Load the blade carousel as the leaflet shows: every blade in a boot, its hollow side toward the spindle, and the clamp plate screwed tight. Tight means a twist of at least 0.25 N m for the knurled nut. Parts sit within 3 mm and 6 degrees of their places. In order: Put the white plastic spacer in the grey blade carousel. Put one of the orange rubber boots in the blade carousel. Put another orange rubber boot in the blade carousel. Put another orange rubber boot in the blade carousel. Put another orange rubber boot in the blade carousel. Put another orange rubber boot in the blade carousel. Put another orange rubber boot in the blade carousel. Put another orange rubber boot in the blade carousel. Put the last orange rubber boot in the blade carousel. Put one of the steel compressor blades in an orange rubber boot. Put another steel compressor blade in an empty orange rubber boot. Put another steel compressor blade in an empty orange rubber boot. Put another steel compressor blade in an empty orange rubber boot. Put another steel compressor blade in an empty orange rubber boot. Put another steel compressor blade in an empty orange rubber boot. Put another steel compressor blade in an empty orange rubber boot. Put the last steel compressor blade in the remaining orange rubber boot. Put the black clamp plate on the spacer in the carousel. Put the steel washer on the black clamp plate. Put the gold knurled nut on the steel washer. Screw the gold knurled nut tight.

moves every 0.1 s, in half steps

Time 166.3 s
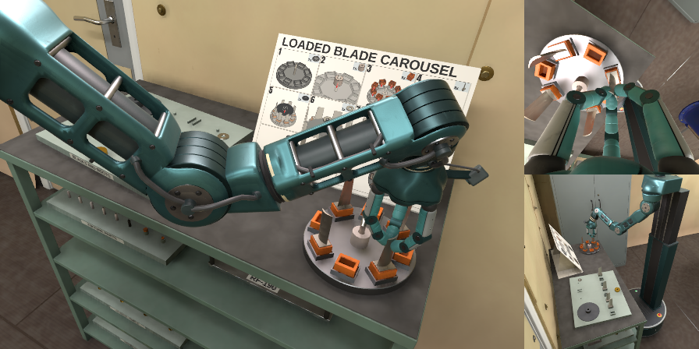C536 R552608354499600497451497413001t500493652i512507653m495503651e482571339

Rt500499500i501501500m499501500
Rt500498500i501500500m499501500
R500498500t500498499i501501499m498501499
R500492500t500491500i505503499m492504500
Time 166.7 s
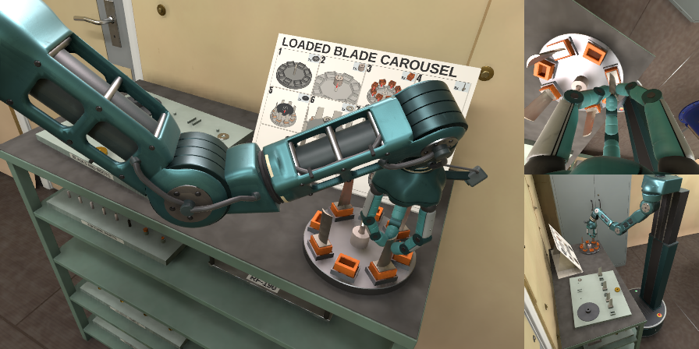C536 R552608354499600497451497413007t500490652i514508653m492504651e482572338

R499482499t500485500i510506499m486508500
R493472505t500488501i508505500m488507501
R482464514501498499500i504502501m493504501
R468464528501494499500i499500501
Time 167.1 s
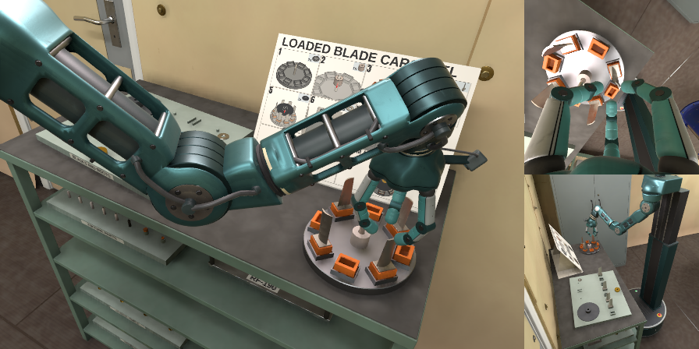C536 R550602355500600498452498412031t500477652i522513653m480511652e482572339

R451472537501490501500i498499500
R436480548501488501500
R427486558501486501500
R419488567501484501500
